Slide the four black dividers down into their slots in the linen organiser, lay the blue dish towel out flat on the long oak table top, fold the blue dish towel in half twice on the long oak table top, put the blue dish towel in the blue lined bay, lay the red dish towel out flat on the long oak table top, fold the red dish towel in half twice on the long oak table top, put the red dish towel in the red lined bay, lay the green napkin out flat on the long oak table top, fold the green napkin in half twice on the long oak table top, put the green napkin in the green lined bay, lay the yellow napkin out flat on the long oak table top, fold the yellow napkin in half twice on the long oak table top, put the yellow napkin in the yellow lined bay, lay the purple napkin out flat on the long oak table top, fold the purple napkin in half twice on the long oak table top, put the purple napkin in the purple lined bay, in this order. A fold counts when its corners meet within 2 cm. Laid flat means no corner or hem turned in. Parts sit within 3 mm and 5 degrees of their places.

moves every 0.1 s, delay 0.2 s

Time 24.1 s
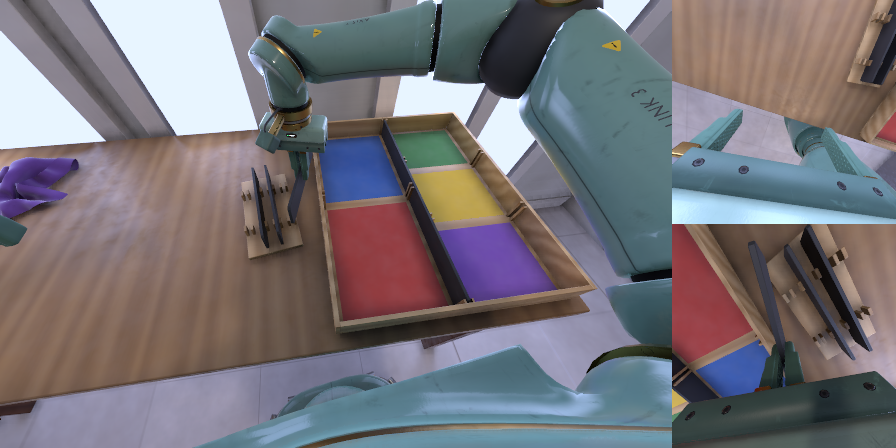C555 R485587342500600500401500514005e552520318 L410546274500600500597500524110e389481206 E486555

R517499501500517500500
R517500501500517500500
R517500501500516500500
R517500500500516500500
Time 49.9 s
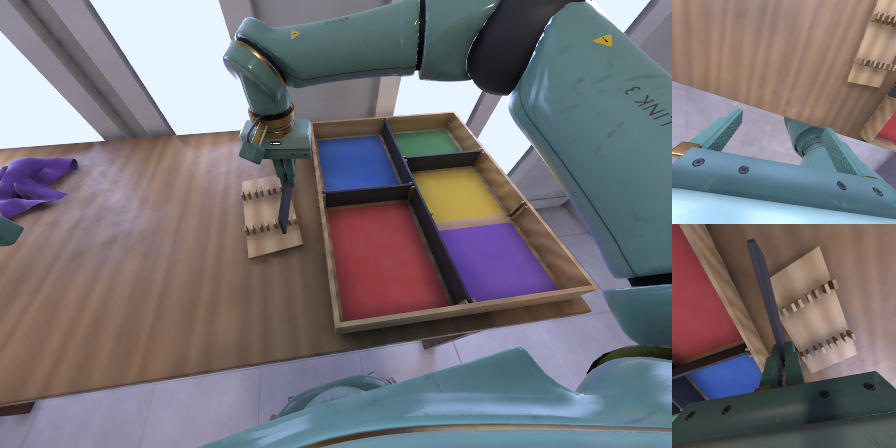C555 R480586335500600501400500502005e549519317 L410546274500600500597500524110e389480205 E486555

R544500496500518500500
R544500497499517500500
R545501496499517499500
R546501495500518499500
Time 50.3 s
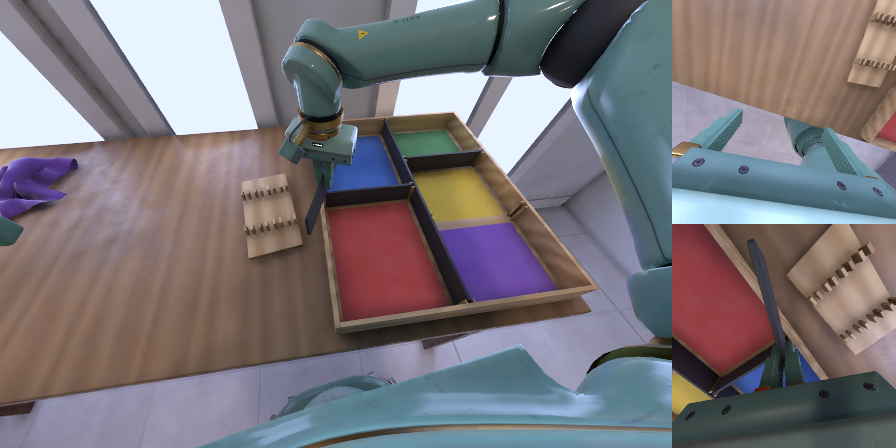C555 R499586333500600501404500528005e569517317 L410546274500600500597500524110e389480205 E486555

R545501496500518499500
R544500497499517499500
R544501497499517500500
R543502496500518500500
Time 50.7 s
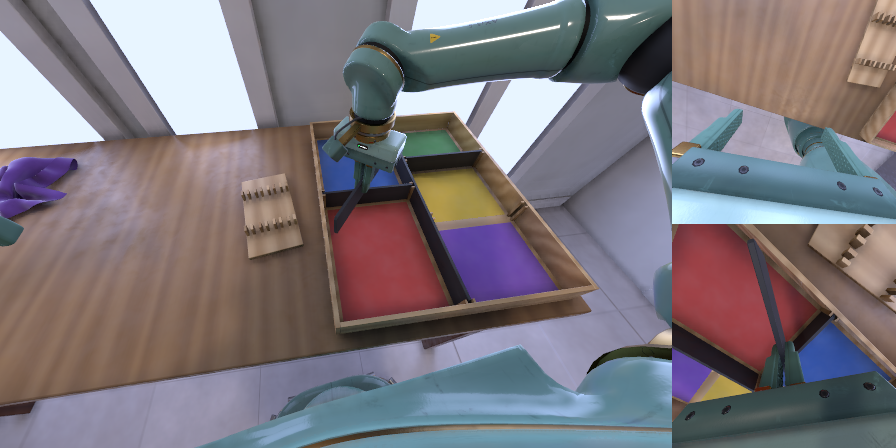C555 R518586332500600501414500552005e587518314 L410545274500600500597500524110e389480205 E486555

R543501495500518499500
R543499496500517499500
R543499497500517499500
R544500497499517500500
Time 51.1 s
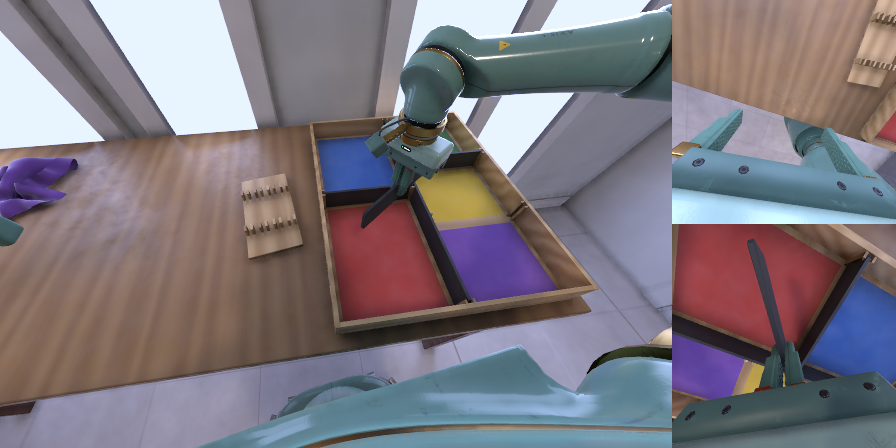C555 R537587330500600500431500572005e604520306 L410545274500600500597500524110e389480205 E486555

R544499497499517500500
R544499497500517499500
R543499497500518499500
R543500496500518499500
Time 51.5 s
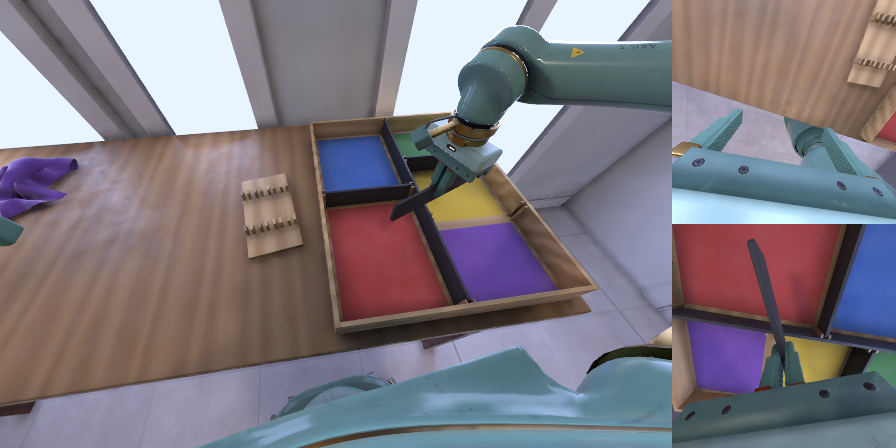C555 R556586329500600500452500587005e619523294 L410545274500600500597500524110e389480205 E486555

R544501496500517499500
R541502497500516499500
R527505498500511499500
R512508499
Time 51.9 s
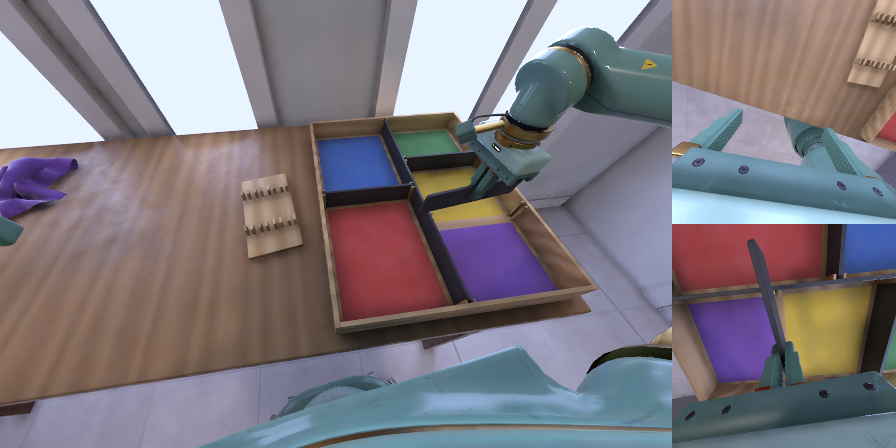C555 R574586328500600500476500597005e629529280 L410545274500600500597500524110e389480205 E486555

R504508500
R501505501
R500502500
hold
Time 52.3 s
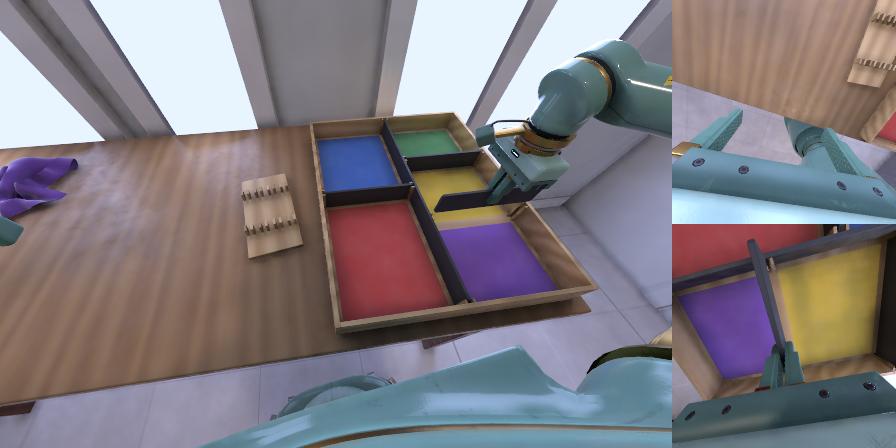C555 R582589327501600500486500599005e632532275 L410546274500600500597500524110e389480205 E486555

R500500500
hold
hold
R500500499500501500500
hold
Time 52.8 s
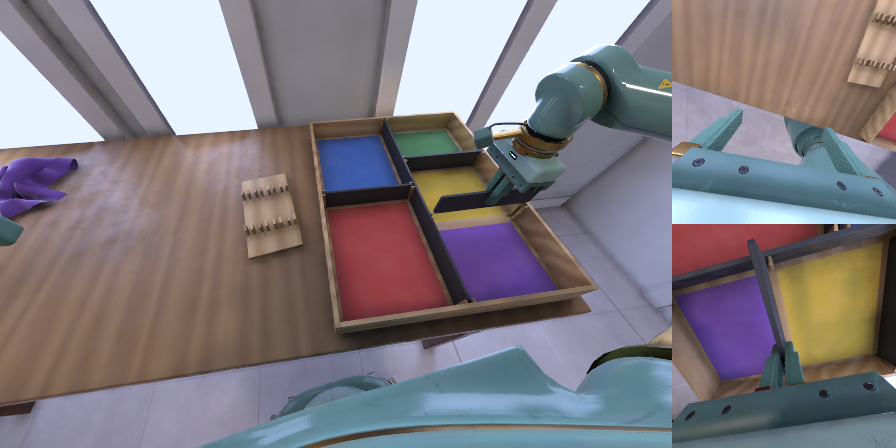C555 R582590327501600500486500599005e632532275 L410545274500600500597500524110e389480205 E486555

R501501500
R501503500
R501504500
R501504500
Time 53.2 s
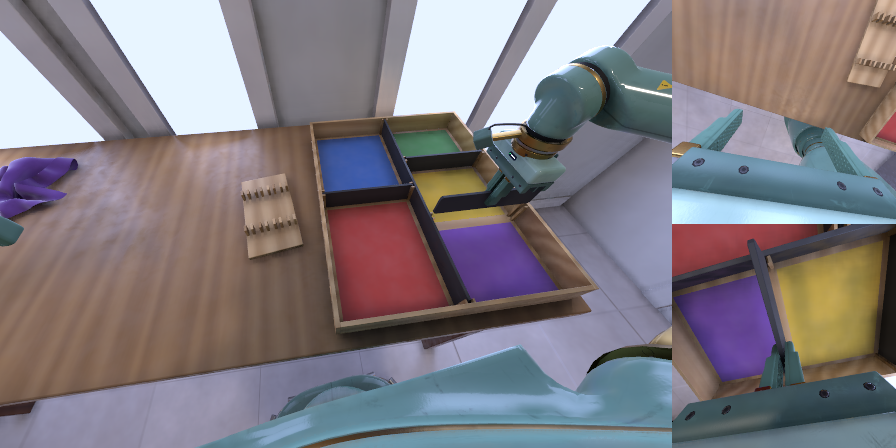C555 R582591327501600500487500599005e632532275 L410545274500600500597500524110e389480205 E486555

R500504500
R500504500
R500504499
R501504499
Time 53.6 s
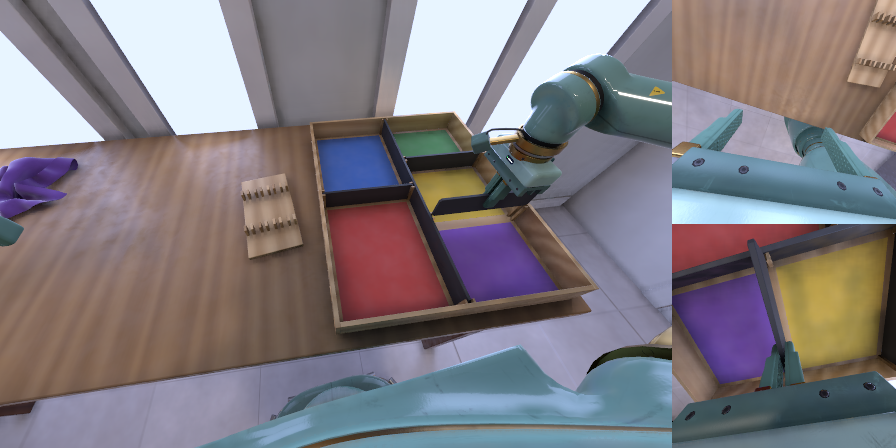C555 R582593327501600500487500599005e632532275 L410545274500600500597500524110e389480205 E486555

R501503500
R501501500
R501501500
hold
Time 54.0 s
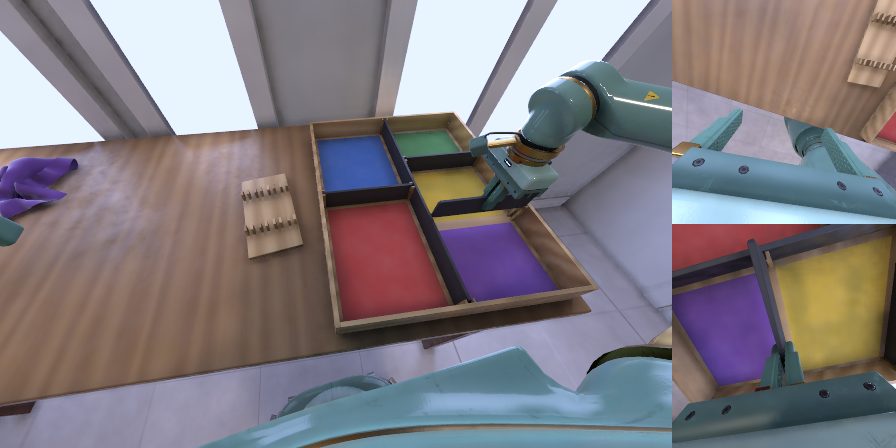C555 R582594327501600500487500599005e632533275 L410546274500600500597500524110e389480205 E486555

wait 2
R501501500
R501503500
R501506500
R501507500
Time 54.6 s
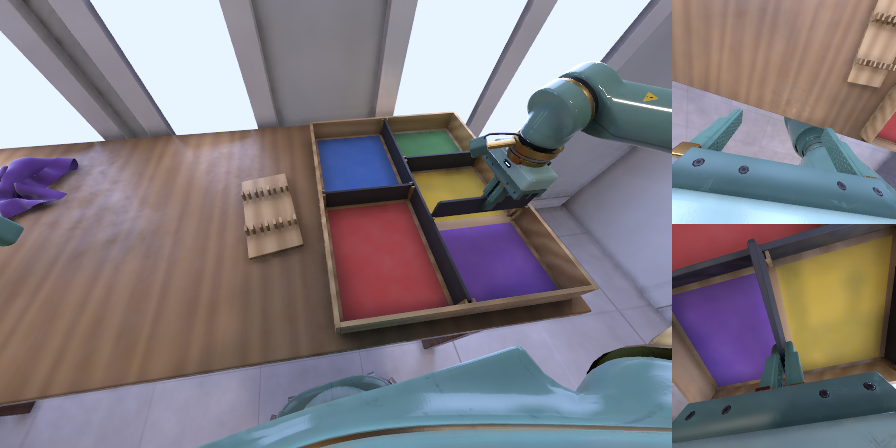C555 R582595327501600500486500599005e632533275 L410546274500600500597500524110e389480205 E486555

R501508500
R501509500
R501509500
R501508500
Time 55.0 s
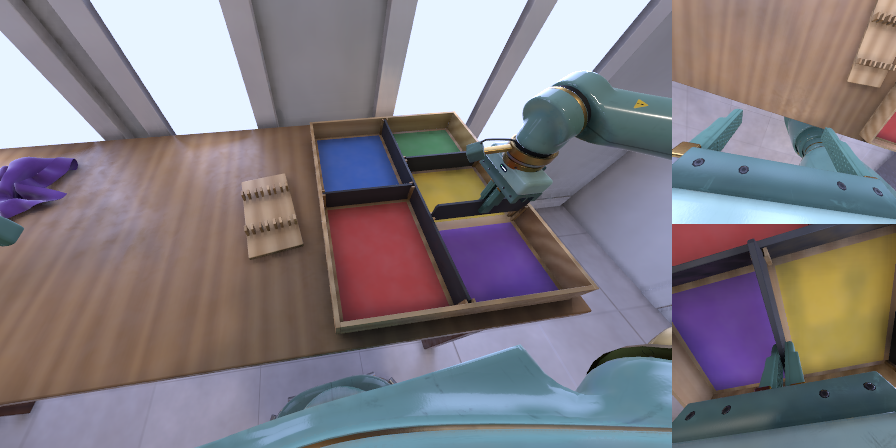C555 R582598328500600500487500599005e632533276 L410546274500600500597500524110e389480205 E486555

R501508500500500500500
R501509499
R501509499
R500508499
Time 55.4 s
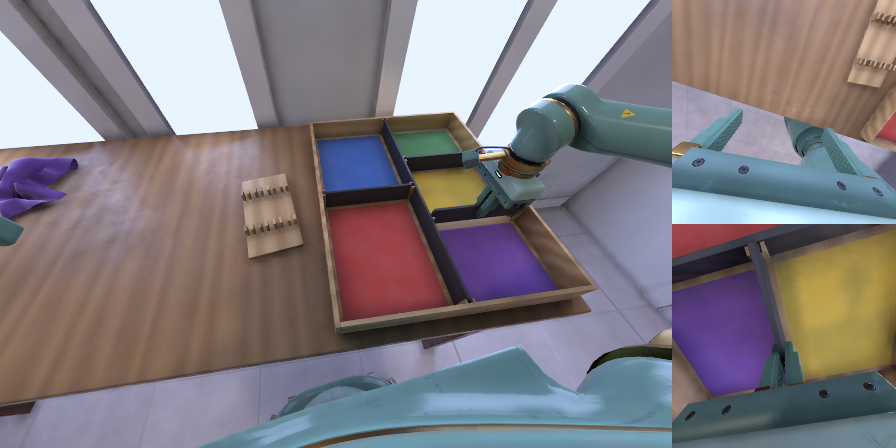C555 R582601328500600500487500599005e632534276 L410546274500600500597500524110e389480205 E486555

R501507499
R501504500
R501502500
hold
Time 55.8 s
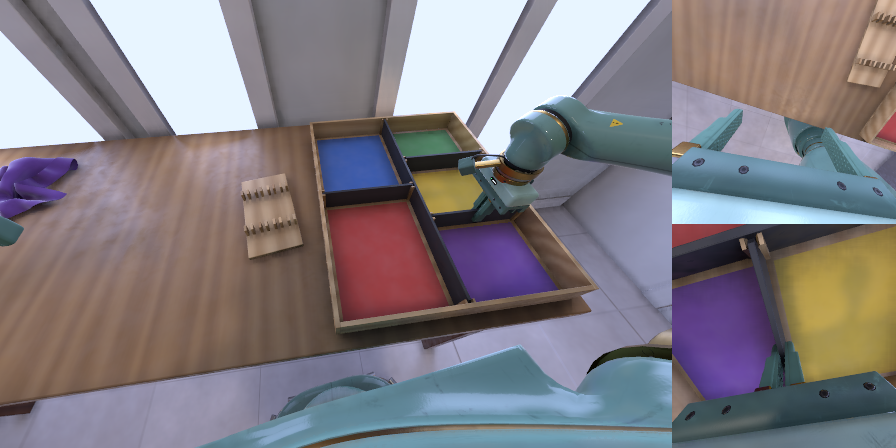C555 R582605327500600500487500599005e632534277 L410545274500600500597500524110e389480205 E486555

hold
R501502500500500500519
hold
hold
hold
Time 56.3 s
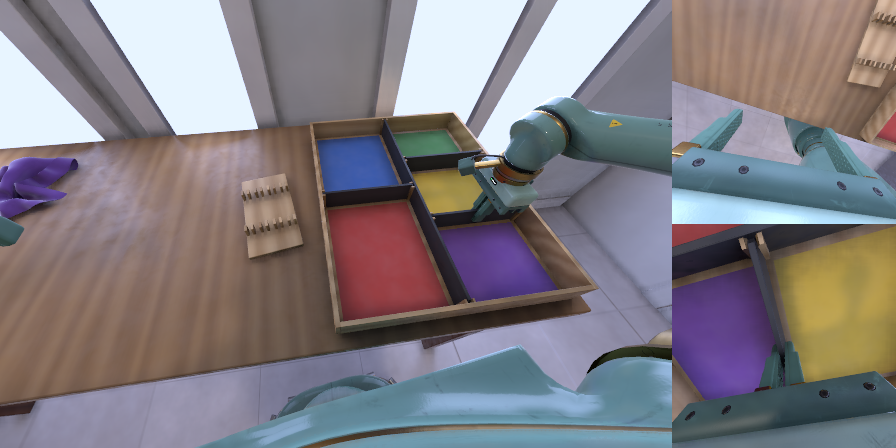C555 R582605327500600500487500599010e632534277 L410546274500600500597500524110e389480206 E486555

hold
hold
hold
R500495500
R500490500
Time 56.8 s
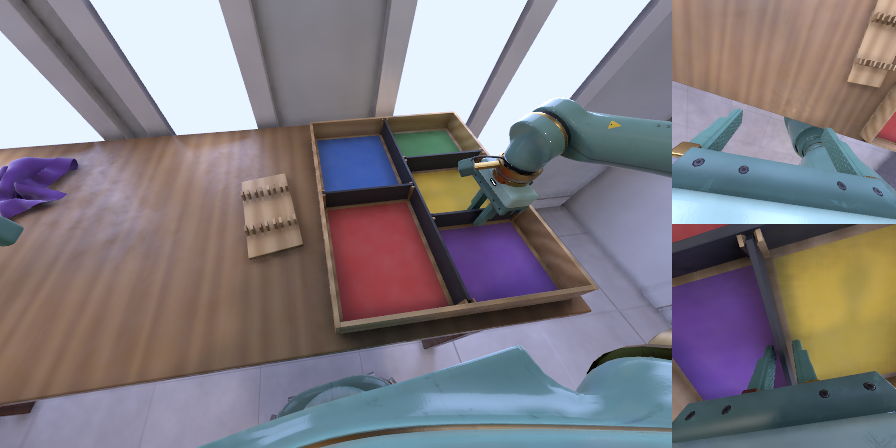C555 R582606327500600500487500599024e632534277 L410545274500600500597500524110e389480205 E486555

R499482499
R499475499
R498472499500499500500
R495474498500496500500
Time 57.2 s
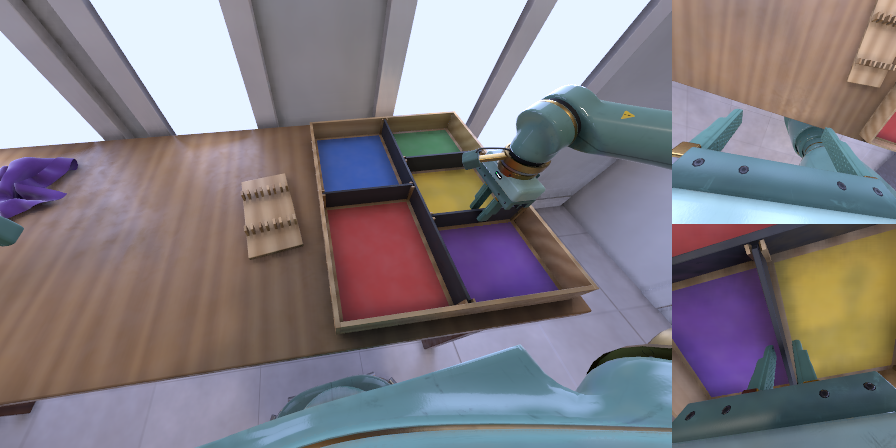C555 R582600327500600500487500599024e632534276 L410545274500600500597500524110e389480205 E486555

R493480499500491500500
R491486499499486500500
R489488498500484500500e496491507
R489488497500483499500
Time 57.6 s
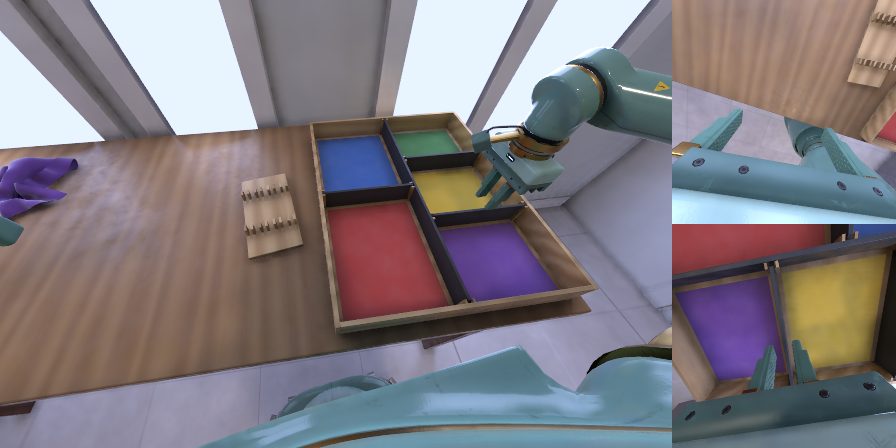C555 R580590327500600500477500597024e632532276 L410545274500600500597500524110e389480205 E486555

R489489497500483500500
R489491497500484500500
R488489497500484500500
R488487497500483500500
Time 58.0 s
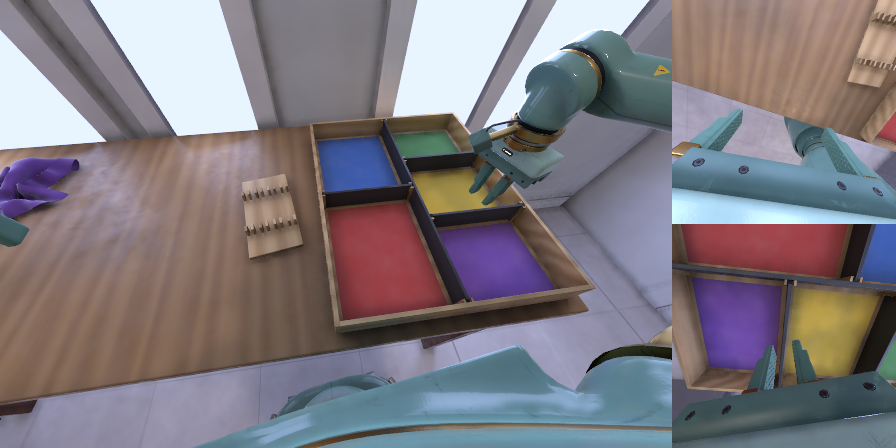C555 R575586326501600500453500588024e630530279 L410546274500600500597500524110e389481206 E486555

R488487497500483500500
R489489496499484500500
R489490496499484500500
R489489497500484500500
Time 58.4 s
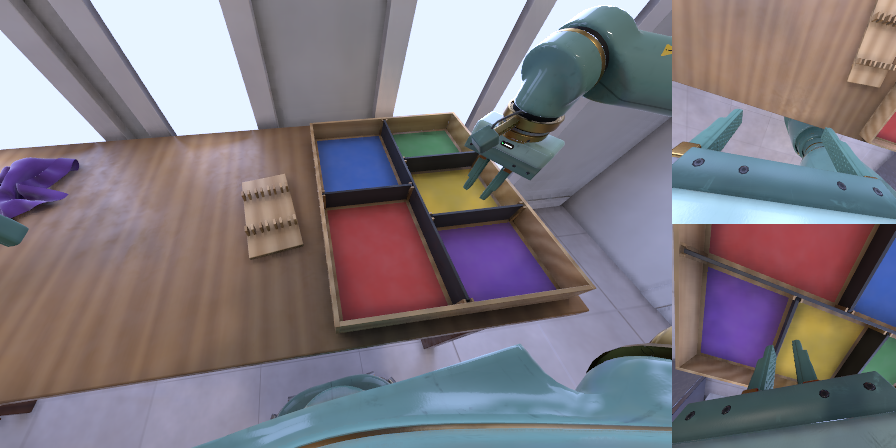C555 R570581325501600500432500574024e628527282 L410546274500600500597500524110e389481206 E486555

R488489497500483500500
R489489496500483500500e495490505 Le500501500
R489489497500484500500e494489505
R488489497500484501500
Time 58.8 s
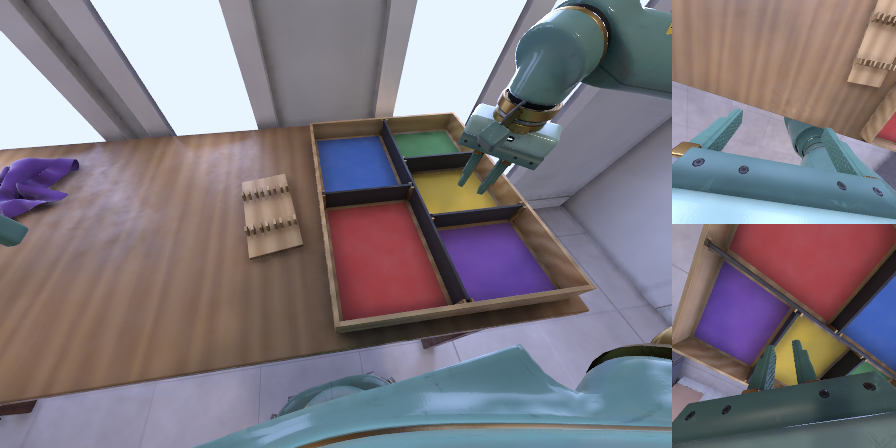C555 R565576324501600500416501554024e626524285 L410546274500600500597500524110e389481206 E486555

R488489498500483500500
R488489497500483500500
R488490496500484500500
R489489496500484500500
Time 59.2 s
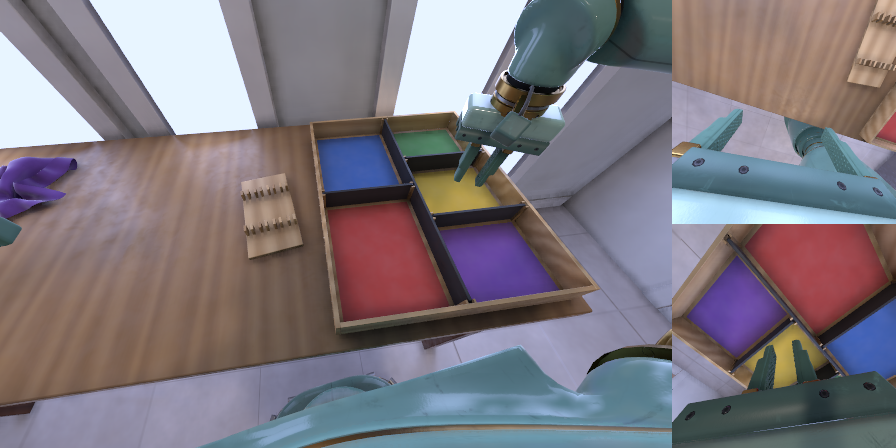C555 R560571322501600501405501531024e623519287 L410545274500600500597500524110e389480205 E486555

R489488497500484500500
R489488498500484500500
R489489498500484500500
R490490497499485500500
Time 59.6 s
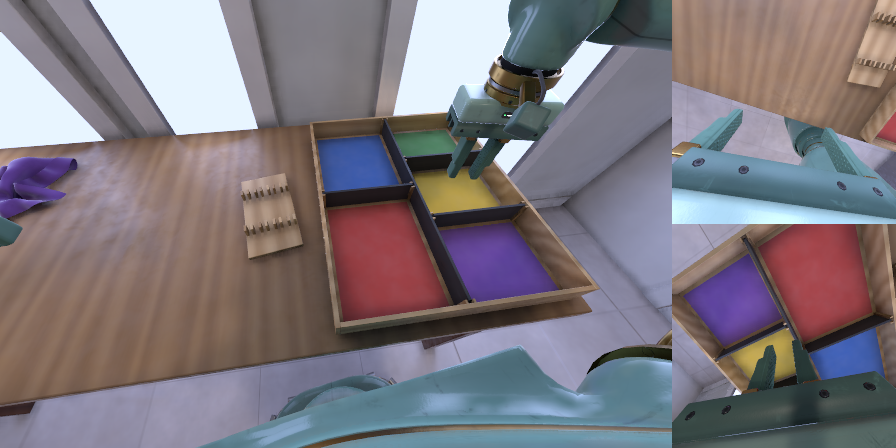C555 R554566321501600501400501507024e620515290 L410545274500600500597500524110e389480205 E486555

R492492498500489500500
R495495499500493501500
R498497499
R500499499
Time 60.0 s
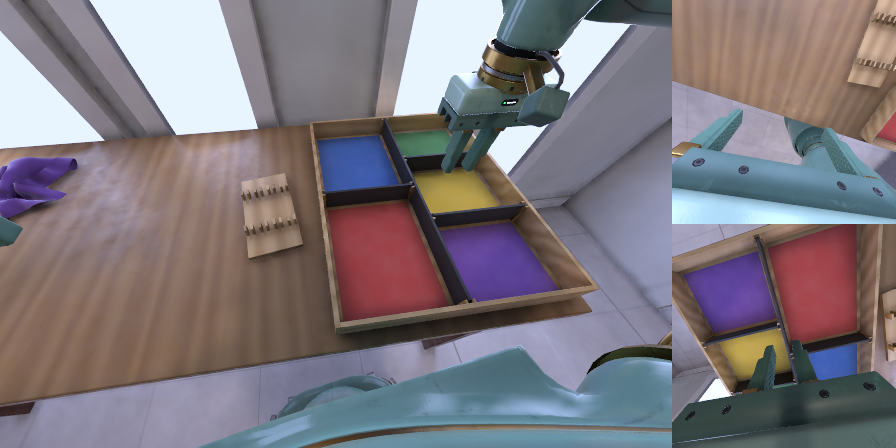C555 R550562320501600501401501487024e617512292 L410545274500600500597500524110e389480205 E486555

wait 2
E502499
E516496
E542490
E575482
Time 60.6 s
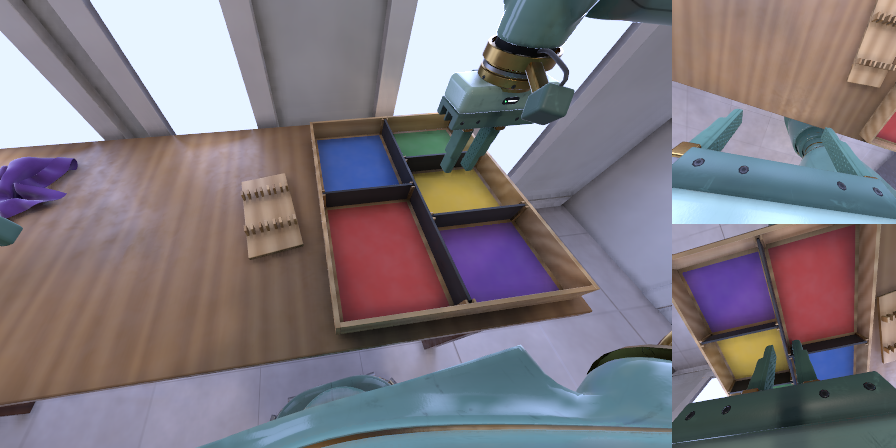C555 R550562320500600500401500486024e617512292 L411545274500600500597500524110e389480205 E486555

E606474
E630467
E645464
E647464
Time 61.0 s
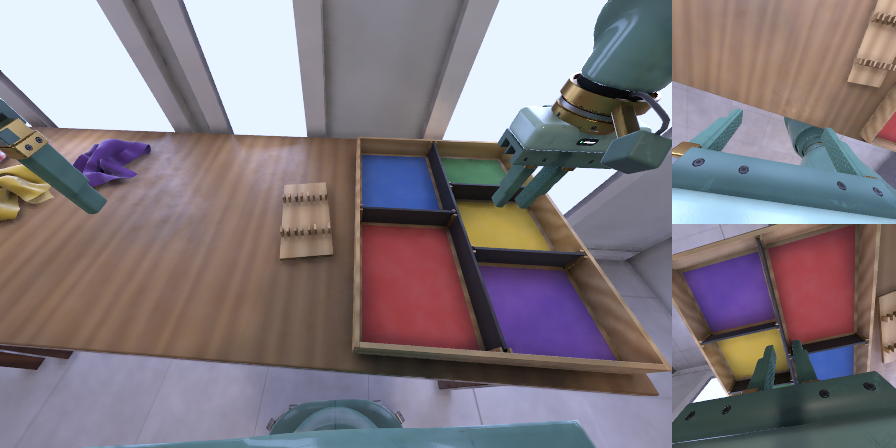C551 R572563303500600500401500513024e629513258 L425547295500600500600500498110e386482235 E501551

E638466
E618471
E588478
E552487
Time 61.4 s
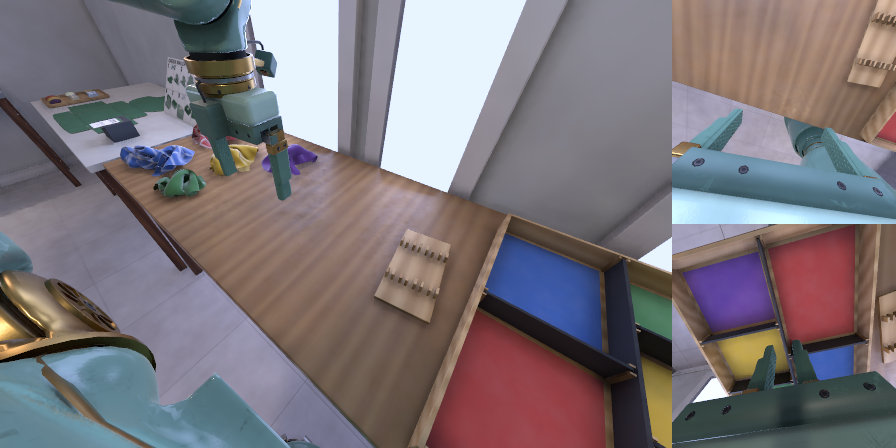C543 R601566246500600500427500568024e621516177 L478550326500600500580500440110e411485300 E537542

hold
hold
hold
hold
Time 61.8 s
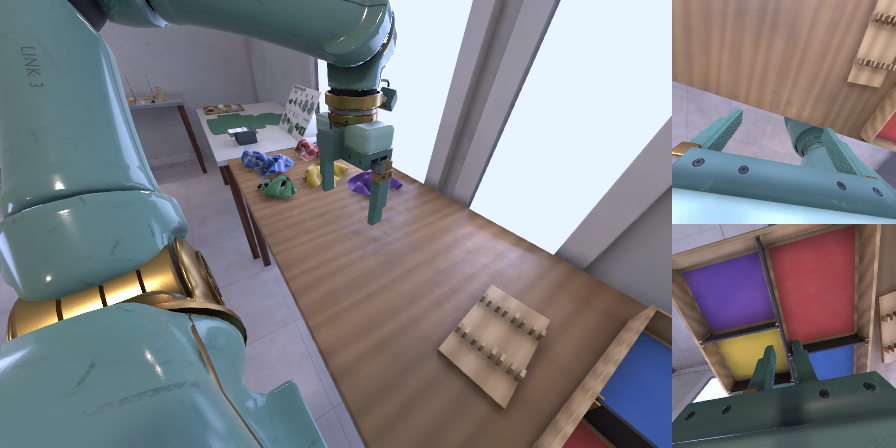C538 R602568215500600500451500587024e601518143 L508551328500600500558500419110e436487323 E554538

hold
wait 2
B500503500
B500507500
B501511499
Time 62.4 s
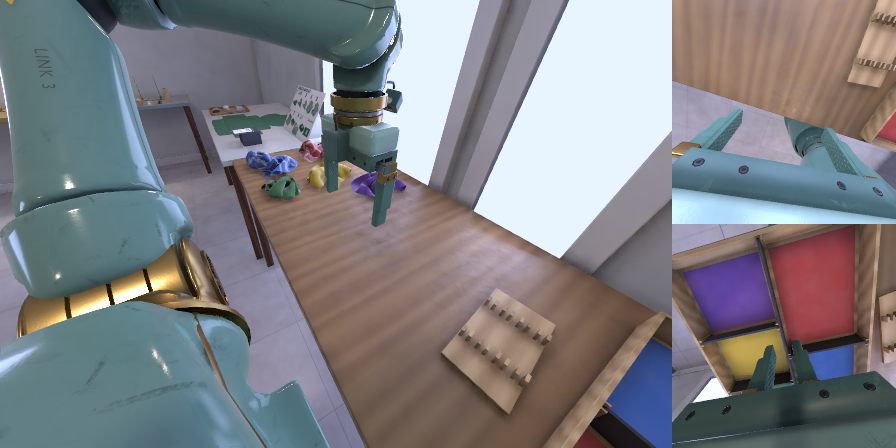C538 R602568214500600500451500587024e600518142 L509551328500600500557500418110e437487324 E555538

B501515499
B500520498
B500525498
B501529498
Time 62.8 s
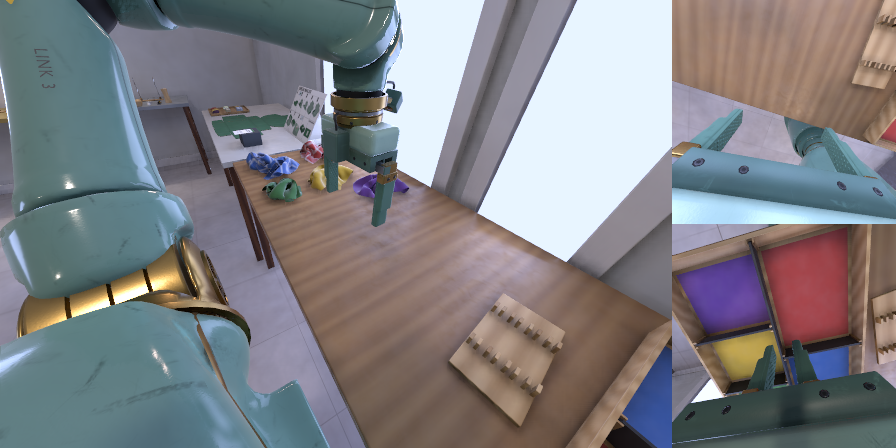C538 R602568214500600500451500587024e600518141 L509551328500600500557500418110e438487323 E555538

B501533498
B501537497
B501540497
B501544497
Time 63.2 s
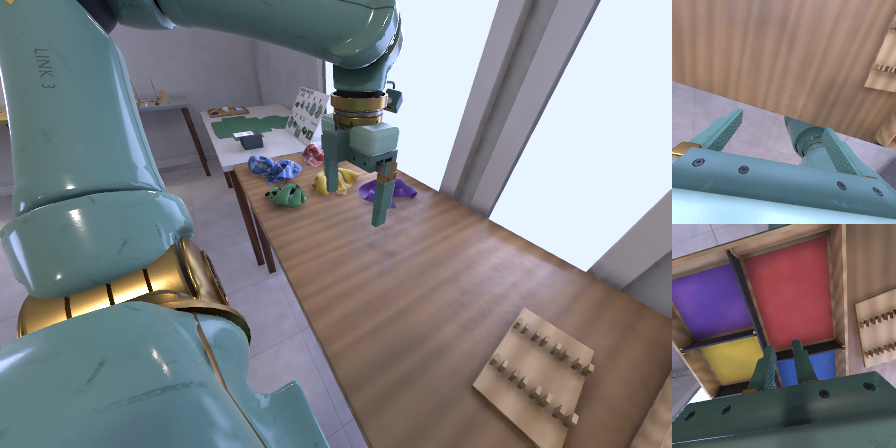C538 R602568214500600500451500587024e601518140 L509551328500600500557500418110e438487322 E555538

B502548497
B502551496
B501554496
B501556496
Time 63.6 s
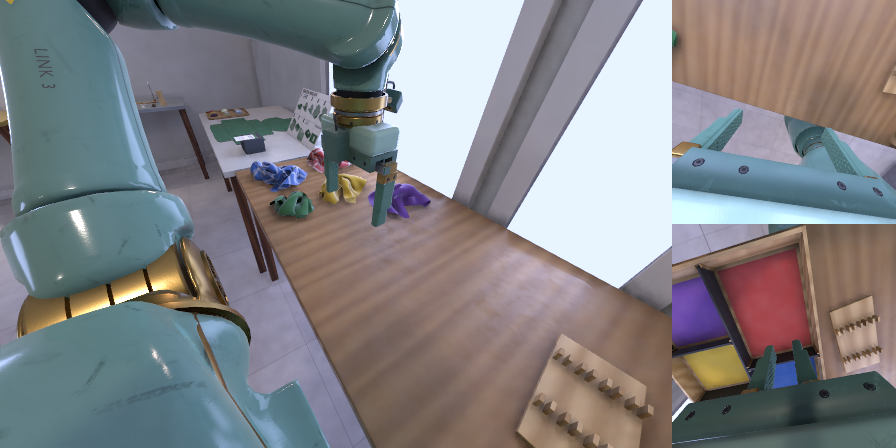C538 R602568214500600500451500587024e601518140 L509551328500600500557500418110e439487321 E555538

B502559496
B502561496
B502563495
B502564495
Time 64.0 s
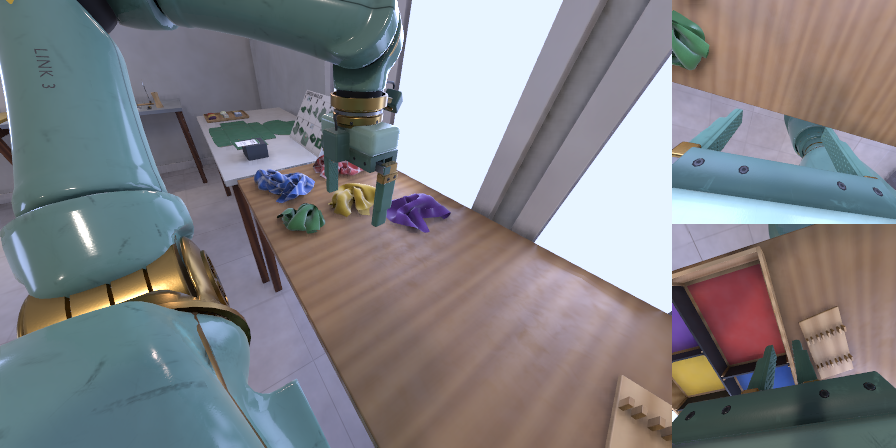C538 R602568214500600500451500587024e602518139 L509551328500600500557500418110e439487321 E555538

B502565495
B502566496
B502566496
B502567495
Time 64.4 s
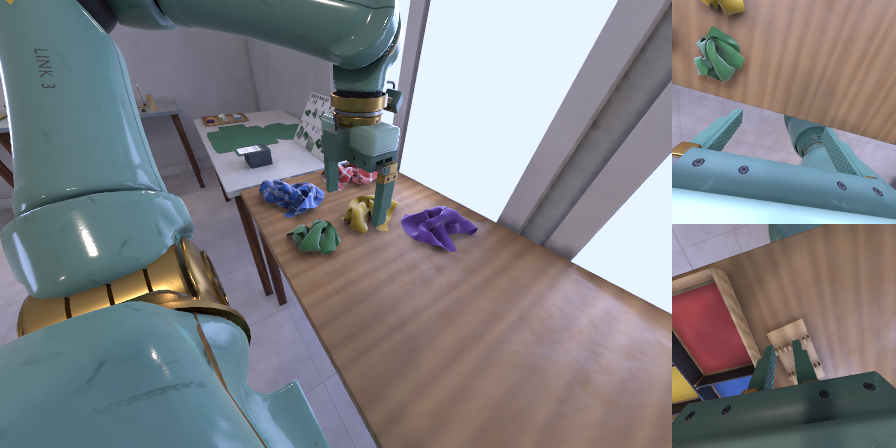C538 R602568214500600500451500587024e602518139 L509551328500600500557500418110e439487321 E555538

B502566495
B502566495
B502565495
B502564496
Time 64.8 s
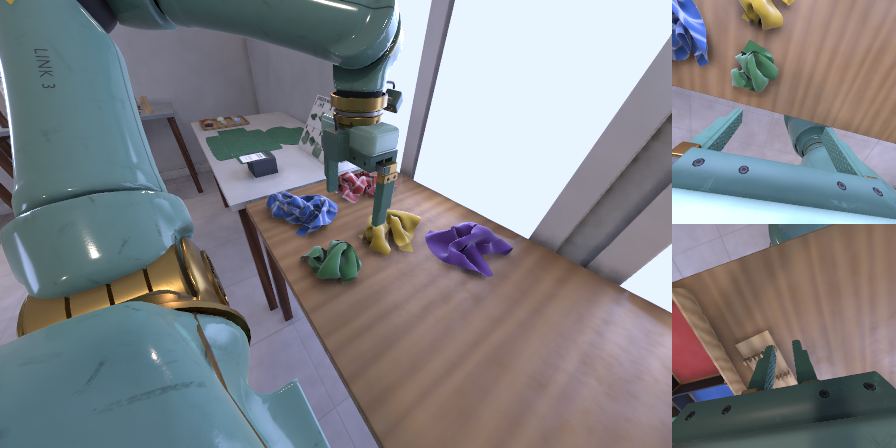C538 R602568214500600500451500587024e602518139 L509551328500600500557500418110e439487320 E555538

B502562496
B502561495
B502559496
B501556496
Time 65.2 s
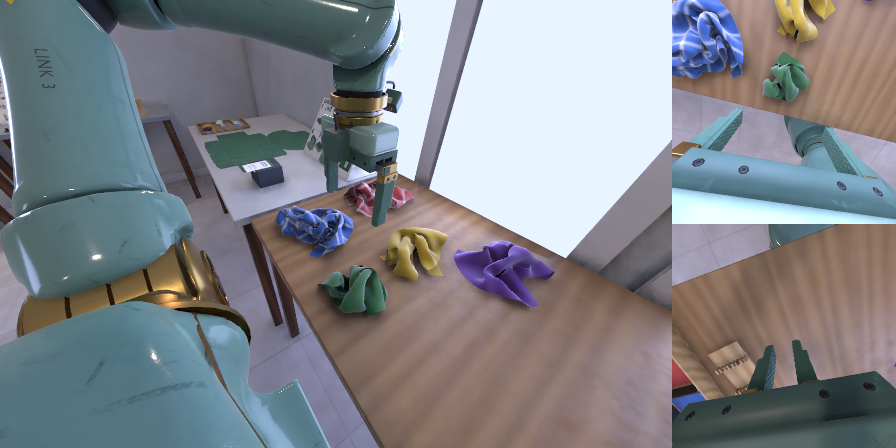C538 R602568214500600500451500587024e602518139 L509552328500600500557500418110e439487321 E555538

B501554496
B502551496
B502548497
B501544497
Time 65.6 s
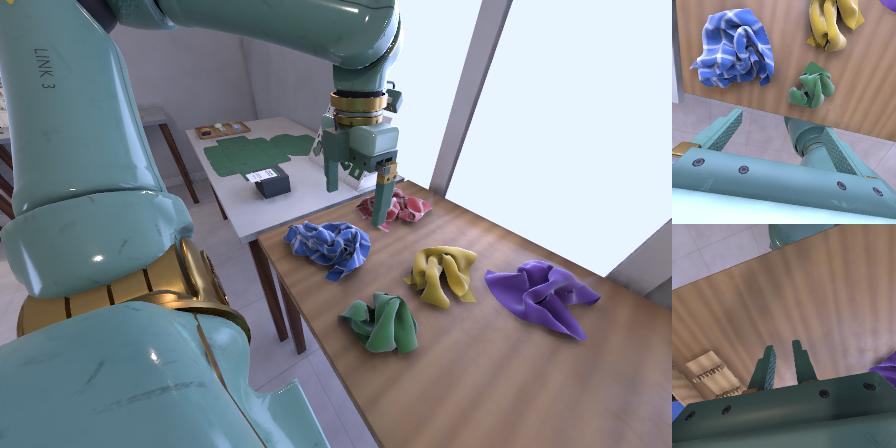C538 R602568214500600500451500587024e602518140 L509551328500600500557500418110e439487321 E555538

B501541497
B501537497
B501533498
B501529498
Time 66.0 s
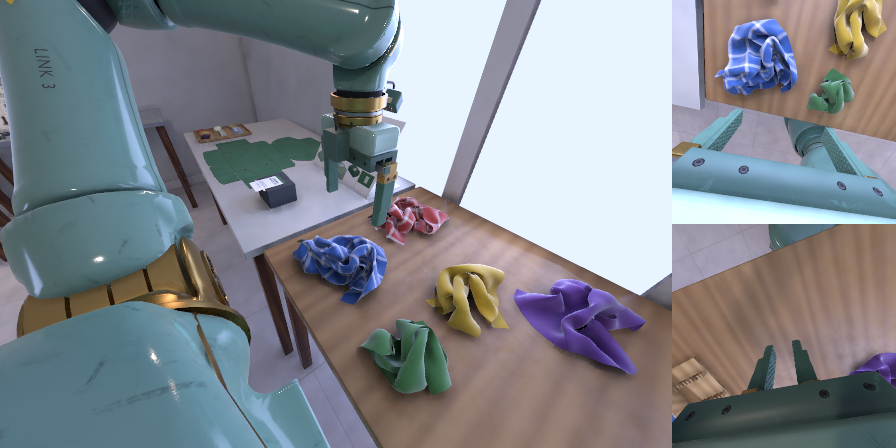C538 R602568214500600500451500587024e601518140 L509551328500600500557500418110e439487322 E555538

B501525498
B500520499
B500516499
B500511499
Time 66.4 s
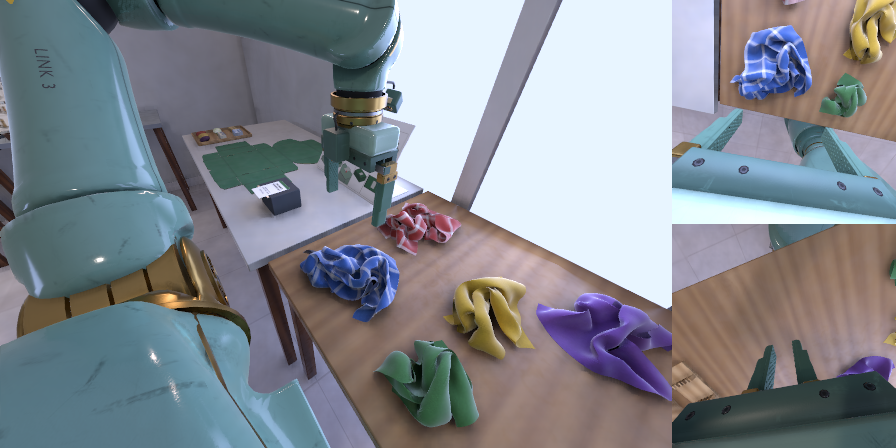C538 R602568214500600500451500587024e601518141 L509552328500600500557500418110e438487322 E555538

B500507499
hold
hold
hold
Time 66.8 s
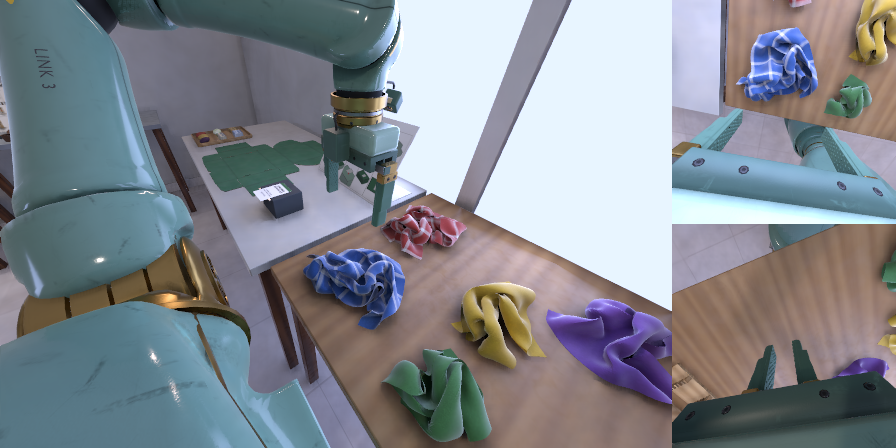C538 R602568214500600500451500587024e600518142 L509552328500600500557500418110e437487323 E555538

E496501
E477508
E446518
E413529
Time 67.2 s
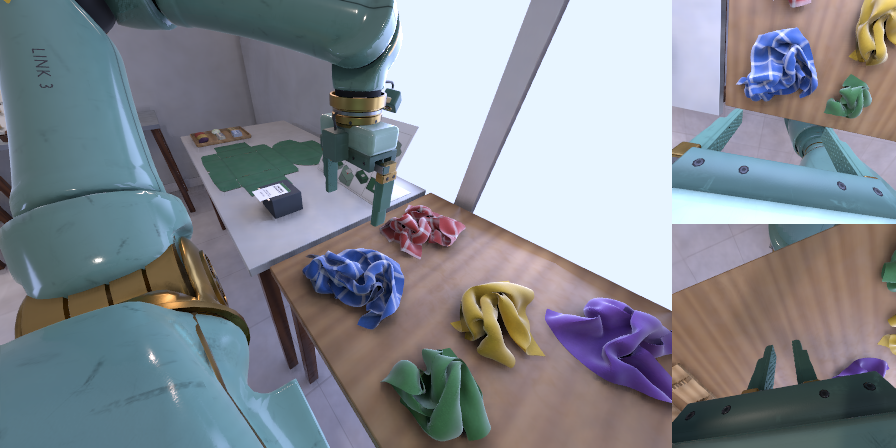C538 R602568215500600500450500587024e601518143 L508551328500600500558500419110e436487323 E554538

E388536
E380539
E389536
E415528
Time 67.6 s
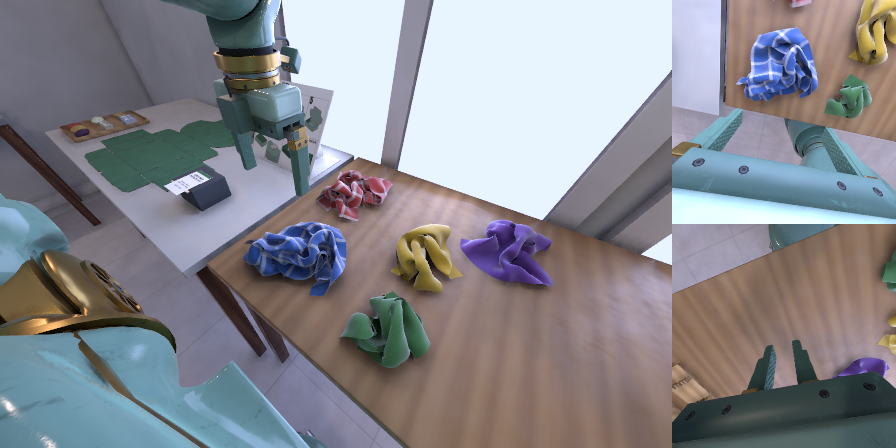C545 R600565254500600500422500563024e625515186 L471549325500600500584500445110e406484294 E533545

E449516
hold
hold
hold
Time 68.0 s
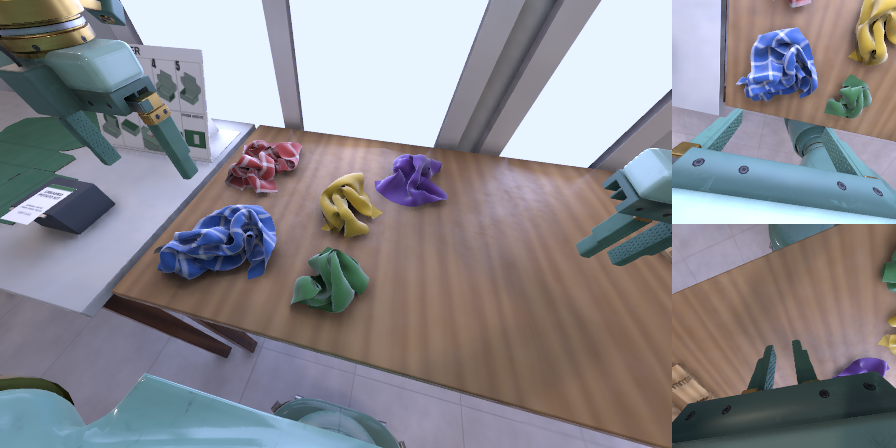C552 R585563288500600500405500532024e632513232 L440546310500600500597500478110e390482258 E513552

hold
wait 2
L502505499500500500460e496506506
L505513498500500500460e493511511
L509525497500500500460e496510515
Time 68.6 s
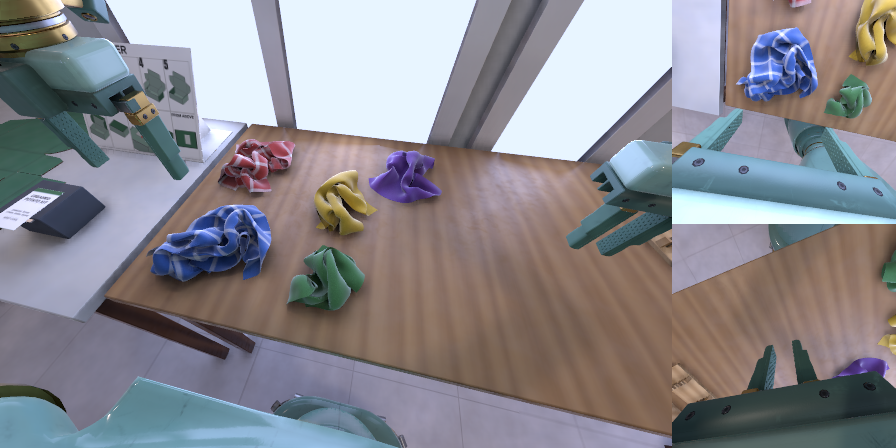C552 R584563289500600500405500531024e632513235 L438546309500600500598500479110e389481256 E512552

L513534496500500500486e500508518
L515538494
L516540494
L516540494
